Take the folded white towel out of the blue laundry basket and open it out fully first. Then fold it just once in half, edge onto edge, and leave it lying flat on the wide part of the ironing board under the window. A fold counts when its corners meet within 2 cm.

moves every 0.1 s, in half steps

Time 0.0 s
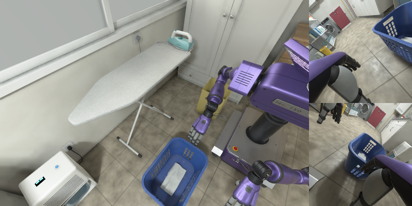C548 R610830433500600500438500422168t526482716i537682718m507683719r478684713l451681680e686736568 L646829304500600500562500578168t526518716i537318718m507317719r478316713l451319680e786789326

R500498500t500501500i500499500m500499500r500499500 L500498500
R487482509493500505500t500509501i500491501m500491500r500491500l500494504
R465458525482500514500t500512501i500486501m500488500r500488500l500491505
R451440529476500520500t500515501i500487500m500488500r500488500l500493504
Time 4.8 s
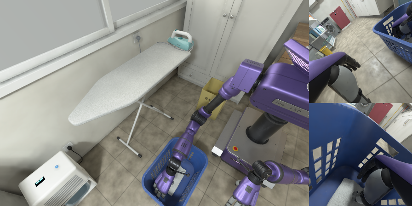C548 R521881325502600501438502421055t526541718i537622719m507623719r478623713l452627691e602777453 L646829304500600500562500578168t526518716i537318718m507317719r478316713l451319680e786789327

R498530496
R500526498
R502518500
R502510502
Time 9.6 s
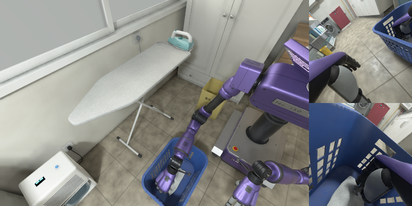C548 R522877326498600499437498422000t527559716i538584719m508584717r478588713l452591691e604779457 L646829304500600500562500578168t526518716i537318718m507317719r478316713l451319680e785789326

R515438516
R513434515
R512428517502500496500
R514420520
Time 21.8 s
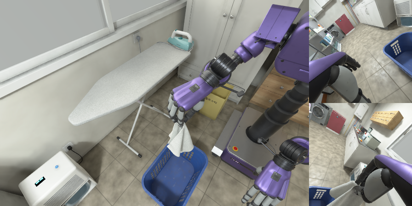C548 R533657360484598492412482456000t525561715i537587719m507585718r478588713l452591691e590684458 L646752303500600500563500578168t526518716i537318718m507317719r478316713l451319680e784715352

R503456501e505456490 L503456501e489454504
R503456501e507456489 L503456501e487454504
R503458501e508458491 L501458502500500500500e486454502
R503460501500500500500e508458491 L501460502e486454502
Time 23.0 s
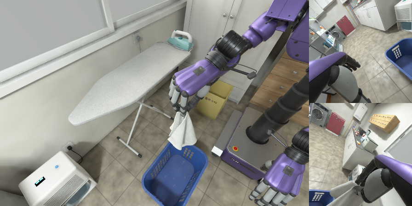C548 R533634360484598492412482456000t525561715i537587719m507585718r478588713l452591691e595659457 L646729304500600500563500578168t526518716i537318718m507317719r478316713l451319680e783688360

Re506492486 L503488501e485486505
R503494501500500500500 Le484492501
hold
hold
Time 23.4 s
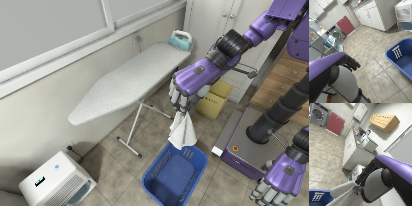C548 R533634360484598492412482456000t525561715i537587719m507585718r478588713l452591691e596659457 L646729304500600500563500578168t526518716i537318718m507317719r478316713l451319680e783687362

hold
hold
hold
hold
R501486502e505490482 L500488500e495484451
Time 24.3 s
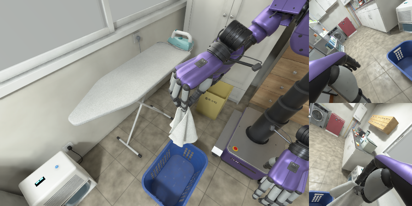C548 R533624360484598492412482456000t525561715i537587719m507585718r478588713l452591691e598653454 L646719304499600498562502578168t526519716i537318718m507317719r478316713l451319680e787679347

R501450502e505454477 L502448499e494436422
R502456499e507456481 L502456499e490438436
R503458501e507458483 L501460502e489440447
R501456502e508458485 L500458500e488442462
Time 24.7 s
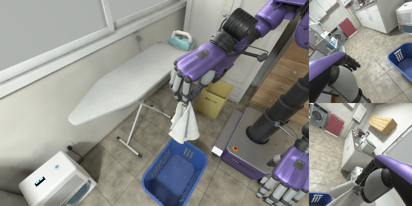C548 R533615360484598492412482456000t525561715i537587719m507585718r478588713l452591691e599644451 L646710304500600499562501578168t526519716i537318718m507317719r478316713l451319680e788667334

R503456501e508458487 L503458501e487446479
R503456503e508456485 L503456501502500499500e488448489
R501456504e508456485 L503456501e487450492
R501456502e507456483 L501456502e487450493
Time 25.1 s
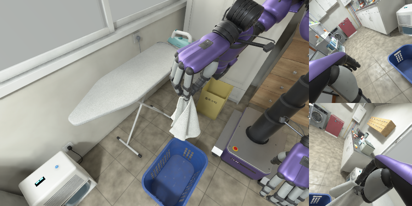C548 R533606360484598492412482456000t525561715i537587719m507585718r478588713l452591691e601636450 L646701304500600500562500578168t526519716i537318718m507317719r478316713l451319680e789657332

R503460501e511458482 L503460501e487452493
R503468501e516464484 L503468501e490454495
R503482503e514478485 L503482501e491468497
Re508490487 L501496502
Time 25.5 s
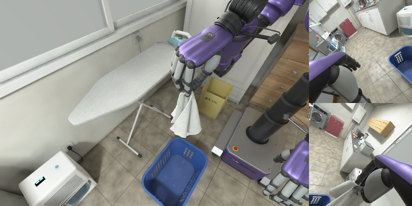C548 R533601360485598492412483456000t525561715i537586719m507585718r478588713l452591691e604629449 L646696304500600500562500578168t526519716i537318718m507317719r478316713l451319680e789649332

hold
L501498502
R503494501
hold
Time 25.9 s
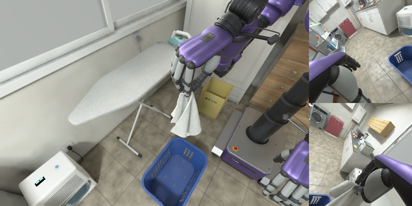C548 R533601360484598492412482456000t525561715i537586719m507585718r478588713l452591691e605630449 L646696304500600500562500578168t526519716i537318718m507317719r478316713l451319680e789649333

Rt504527491
hold
hold
hold
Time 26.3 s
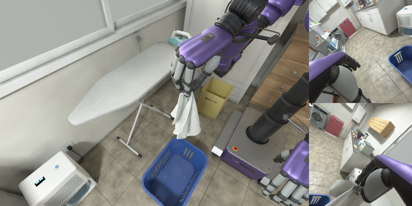C548 R533601360484598492412482456000t525562716i537587719m507585718r478588713l452591691e605630449 L646696304500600500562500578168t526519716i537318718m507317719r478316713l451319680e789649333

hold
hold
hold
hold
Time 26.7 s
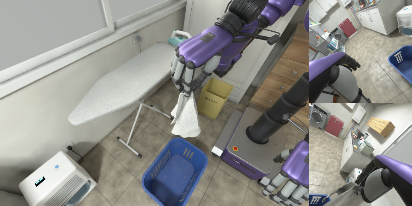C548 R533601360484598492412482456000t525562716i537587719m507585718r478588713l452591691e605630449 L646696304500600500562500578168t526518716i537318718m507317719r478316713l451319680e789649333

hold
hold
hold
hold
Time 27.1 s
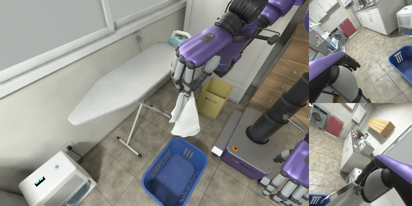C548 R533601360484598492412482456000t525562716i537587719m507585718r478588713l452591691e605630449 L646696304500600500562500578168t526518716i537318718m507317719r478316713l451319680e789649333

hold
hold
hold
hold
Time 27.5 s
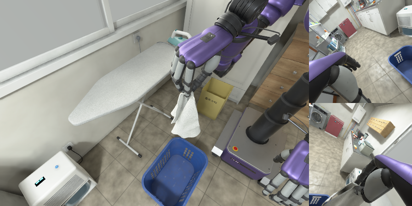C548 R533601360484598492412482456000t525562716i537587719m507585718r478588713l452591691e605630449 L646696304500600500562500578168t526518716i537318718m507317719r478316713l451319680e789649333

hold
hold
hold
hold
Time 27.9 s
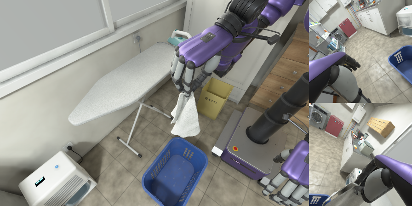C548 R533601360484598492412482456000t525562716i537587719m507585718r478588713l452591691e605630449 L646696304500600500562500578168t526518716i537318718m507317719r478316713l451319680e789649333

hold
hold
hold
hold
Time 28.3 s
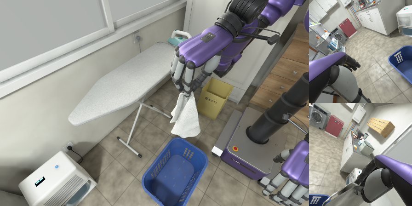C548 R533601360484598492412482456000t525562716i537587719m507585718r478588713l452591691e605630449 L646696304500600500562500578168t526518716i537318718m507317719r478316713l451319680e789649333

hold
hold
hold
hold
hold
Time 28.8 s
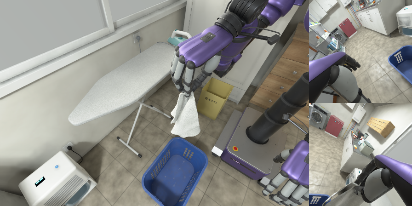C548 R533601360484598492412482456000t525561716i537587719m507585718r478588713l452591691e605630449 L646696304500600500562500578168t526518716i537318718m507317719r478316713l451319680e789649333

hold
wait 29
R496490547501500497500
R490482593
R484476621501500497500
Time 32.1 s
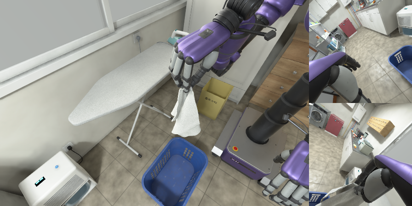C548 R532599369484598493412483456000t525561716i537587719m507585718r478588713l452591691e603630453 L646696303500600500562500578168t526518716i537318718m507317719r478316713l451319680e789649333

R484478622501500496500
R484480616503502495500 L502498499500500500500
R485482612505502494500
R487482605506502494500e455476571
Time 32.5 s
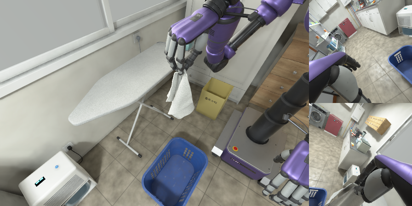C548 R529596393486599492412484455000t525561716i537587719m507585718r478588713l452591691e601631466 L646696303500600500562500578168t526518716i537318718m507317719r478316713l451319680e789649332

R488482594e442464602
R488482594e446458616
R486482603505502494500e455456621
R486480614e461446636
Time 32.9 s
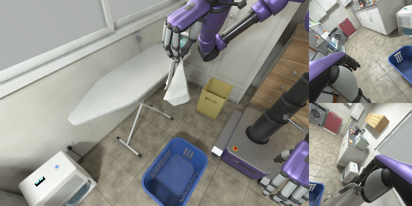C548 R526592413487599494412486455000t525561716i537587719m507585718r478588713l452591691e592625491 L646696303500600500562500578168t526518716i537318718m507317719r478316713l451319680e789649332

R485480618502502493500e470438650
R487480617502502493500e480434649
R490480614503500495500e493450611
R493482611505500494500e502474566
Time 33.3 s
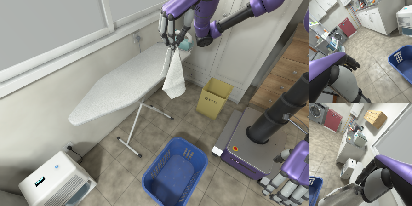C548 R523589437490599495411489455000t525561716i537587719m507585718r478588713l452591691e591616522 L646696304500600500562500578168t526519716i537318718m507317719r478316713l451319680e789649332

R498484612505498494500
R500488613505496496500
R507492615507494496500
R513496615508494493500
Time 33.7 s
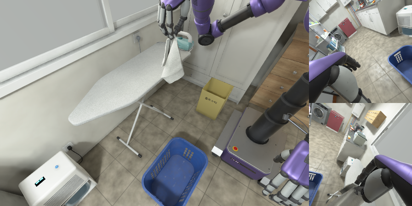C548 R523587461492599494413490451000t525561716i537587719m507585718r478588713l452591691e598619530 L646696304500600500562500578168t526519716i537318718m507317719r478316713l451319680e789649332

R515496613508492493500e511482547
R517496614508492493500e516474562
R518496616508492493500e519468572
R518496616506492494500e521466573
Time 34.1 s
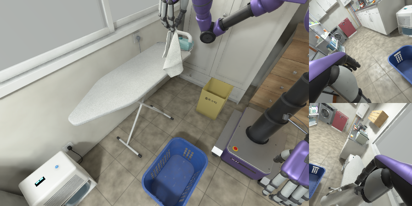C548 R527586485494600496417493445000t526561716i537587719m507585718r478588713l452591691e606619541 L646696304500600500562500578168t526518716i537318718m507317719r478316713l451319680e789649332

R517498614506490494500e524466574
R517498614508490493500e523462572
R518498616508492493500e522458571
R517496614506492494500e524458568
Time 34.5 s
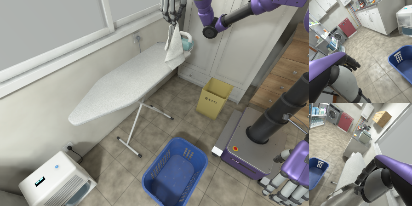C548 R530586509496600497421495439000t526561716i537587719m507585718r478588713l452591691e615615554 L646696304500600500562500578168t526518716i537318718m507317719r478316713l451319680e789649332

R515498608506490494500e522458562
R511500601506490494500e523456560
R509504594506490494500e532450568
R507506588505488496500e541444575
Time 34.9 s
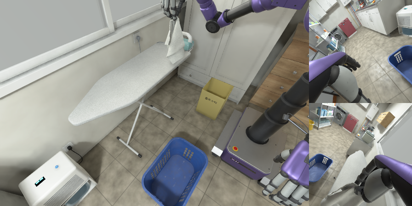C548 R533587530499600498427498432000t526561716i537587719m507584718r478588713l452591691e623610567 L646696304500600500562500578168t526518716i537318718m507317719r478316713l451319680e789649332

R504508580506488498500e544442574
R502510573504488499500e542442566
R502514565502490499500e536448554
R499520557502492499500e530456543
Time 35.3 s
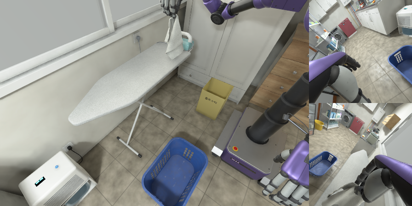C548 R533589545501600499434500425000t526561716i537587719m507584718r478588713l452591691e635599581 L646696304500600500562500578168t526518716i537318718m507317719r478316713l451319680e789649332

R496528545503494501500e528462535
R493534532503496501500e524470528
R490542516503498501500e512488513
R484550501503500501500
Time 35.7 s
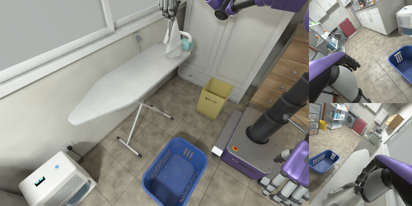C548 R532597552501600500438500422000t526561716i537587719m507584718r478588713l452591691e642595587 L646696304500600500562500578168t526519716i537318718m507317719r478316713l451319680e789649332

R479554488504500501500
R476554478
R473554469504500499500
R470554463504500499500
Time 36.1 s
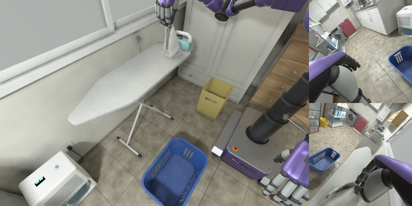C548 R527608548503600502438504422000t526561716i537587719m507584717r478588713l452591691e641597585 L646696304500600500562500578168t526518716i537318718m507317719r478316713l451319680e789649332

R466554458506502500500
R467554456506502500500
R469552455504500501500
R467552456504500501500
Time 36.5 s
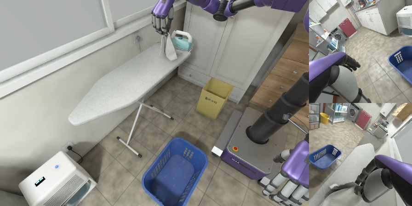C548 R519621539507599507438510422000t526561716i537587719m507584717r478588713l452591691e637597583 L646696304500600500562500578168t526518716i537318718m507317719r478316713l451319680e789649333

R467554456504500501500
R465554456503500501500
R467552456503500501500
R468550458503500501500e456506474
